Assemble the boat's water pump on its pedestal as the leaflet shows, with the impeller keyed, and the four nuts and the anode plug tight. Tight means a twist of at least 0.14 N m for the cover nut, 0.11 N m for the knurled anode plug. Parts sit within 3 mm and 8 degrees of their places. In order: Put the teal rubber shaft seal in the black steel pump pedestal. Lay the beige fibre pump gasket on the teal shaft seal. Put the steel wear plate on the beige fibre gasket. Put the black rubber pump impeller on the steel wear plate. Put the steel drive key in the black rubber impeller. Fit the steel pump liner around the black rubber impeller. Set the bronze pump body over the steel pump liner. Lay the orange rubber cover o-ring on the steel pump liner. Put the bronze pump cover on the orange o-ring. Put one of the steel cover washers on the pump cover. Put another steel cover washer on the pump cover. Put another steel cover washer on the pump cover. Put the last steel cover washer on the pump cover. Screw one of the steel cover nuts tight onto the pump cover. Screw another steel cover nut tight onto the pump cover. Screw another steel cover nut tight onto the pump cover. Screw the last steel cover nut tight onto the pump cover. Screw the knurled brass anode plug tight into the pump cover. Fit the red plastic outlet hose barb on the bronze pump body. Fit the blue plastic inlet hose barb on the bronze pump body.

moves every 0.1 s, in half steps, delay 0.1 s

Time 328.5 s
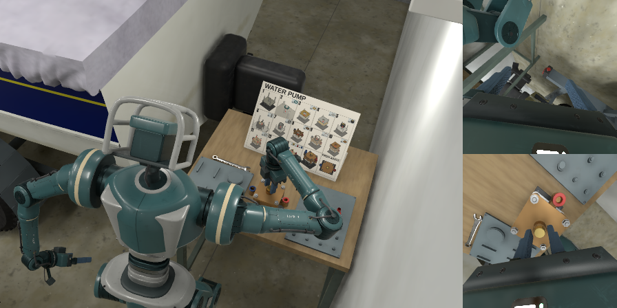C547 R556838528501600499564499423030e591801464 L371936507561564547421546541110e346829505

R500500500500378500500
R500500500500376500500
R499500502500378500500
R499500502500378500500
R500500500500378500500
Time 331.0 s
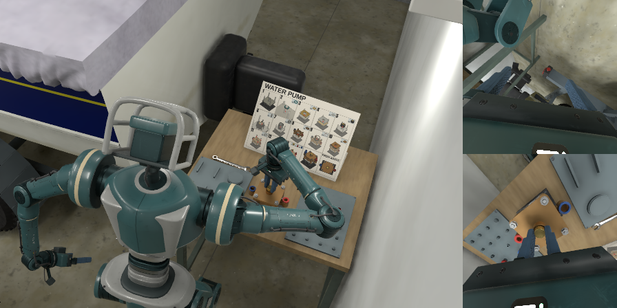C547 R555838528499600501448499585021e591799463 L371936507561564547421546541110e346829505

R502500501500622500500
R502500501500622500500
R502500501500622500500e501496498
R501500498500622500500
R501502498500622500500
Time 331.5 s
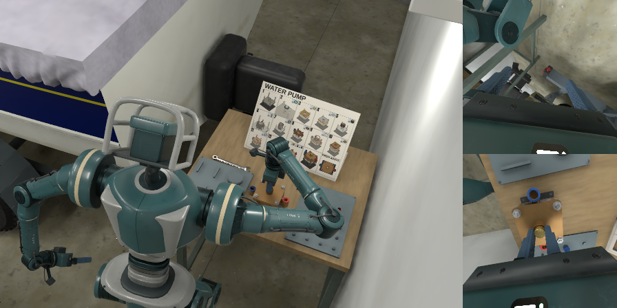C547 R555839528500600501554499584020e591799463 L371936507561564547421546541110e346829505

R501502498500622500500
R501502498500622500500
R501502498500622500500
R500500497500622500500
R500500497500622500500
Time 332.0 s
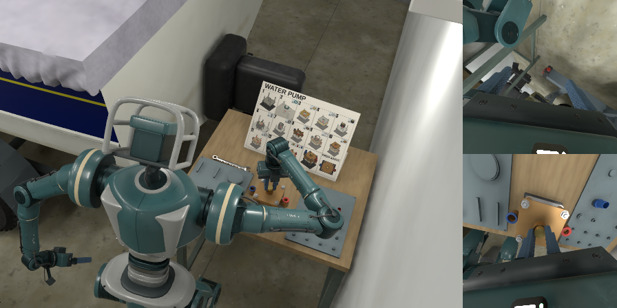C547 R556839528501600501599499488020e591800463 L371937507561564547421546540110e346829505

R500500497500622500500
R498500499500622500500
R498500499500622500500
R498500499500622500500
R498500499502622501500
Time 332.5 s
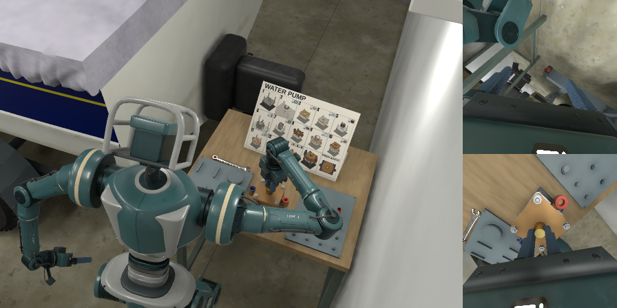C547 R556839528501600499532499405020e591802464 L371936507561564547421546541110e346829505

R498500499502622501500
R498500499500620500500
R499500502500614500514e502496501
R499500502502574501510
hold
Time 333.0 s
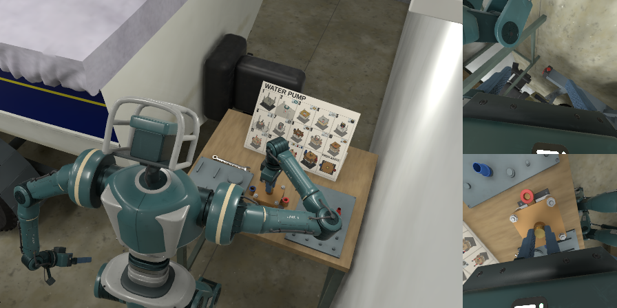C547 R555839527500600499434499425029e591802464 L371936507561564547421546541110e346829505

R500500500500504500500
R500500500500492500500
R500500500500452500500
R500500500500410500500
R500498500500388500500
